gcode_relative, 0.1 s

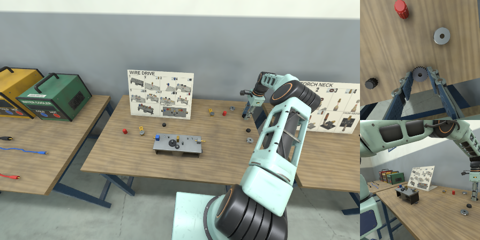R 656 -251 22, 0 0 -100, 100 1 0, 40. Base. Camera -3 143 692, 64 6 -76, 10 -100 0

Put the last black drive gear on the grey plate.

G91 G1 X0.0 Y0.0 Z12.0 A0.0 B0.0 C0.0 S30.1
